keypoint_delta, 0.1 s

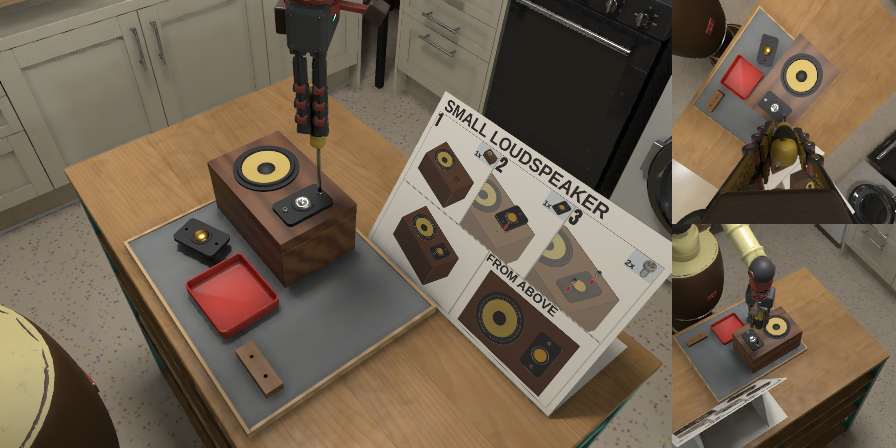R -30 505 677, -1 100 -1, 19 1 98, 30. Camera 803, 0 74 67, 100 0 0

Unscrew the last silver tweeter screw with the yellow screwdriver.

R499493500495500513507499491
